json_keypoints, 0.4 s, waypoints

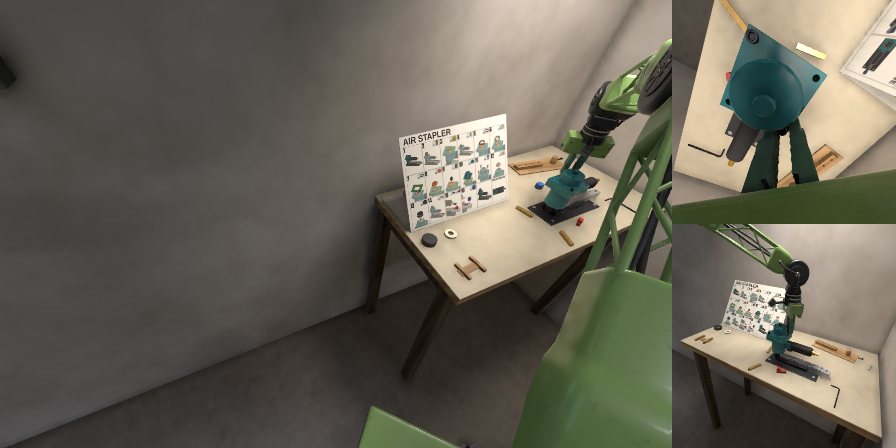R 1036 -151 134, 1 0 -100, -2 100 0, 14. Base. Head 23 45. Camera 15 227 692, 65 28 -71, 40 -92 0
{"arm": {"points": [1035.2, -151.4, 253.7, 1036.2, -168.4, 133.7, 1035.5, -134.4, 133.6]}, "base": [0.0, 0.0, 0.000], "head": [0.407, 0.784]}

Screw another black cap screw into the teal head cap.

{"arm": {"points": [1037.9, -159.6, 253.8, 1038.8, -175.9, 133.8, 1038.1, -143.1, 133.8]}, "base": [0.0, 0.1, 0.001]}
